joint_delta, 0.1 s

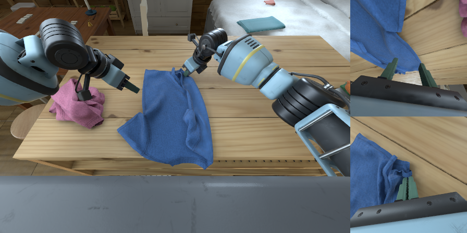R joints 101 14 -70 60 -111 66 -4, 703 -56 841, 33 33 -88, 71 -70 0, 3. L joints 102 48 -67 116 72 -78 25, 532 161 931, 36 -30 -88, 64 77 0, 56. Torso joints 378. Base. Head 0 58. Camera 193 0 1266, 53 0 -85, 0 -100 0

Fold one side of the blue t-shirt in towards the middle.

R501509504496508502486498 B500500500
